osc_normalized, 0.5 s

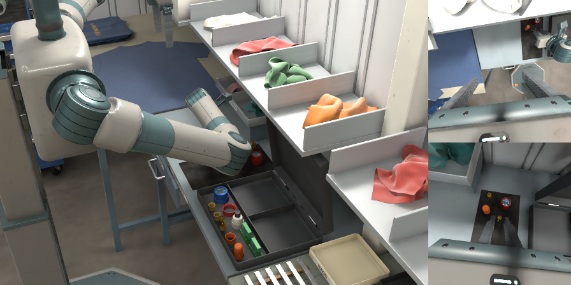R 595 130 75, 50 0 -87, 0 -100 0, 26. L 439 407 417, 0 0 -100, 0 -100 0, 128. Base. Camera 7 -1286 1191, 28 77 -58, 94 -35 -2

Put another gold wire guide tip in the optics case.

[0.067, 0.006, -0.103, 0.000, 0.000, 0.000, 0.60, 0.000, 0.000, 0.000, 0.000, 0.000, 0.000, -1.00, 0.000, 0.000, 0.000]
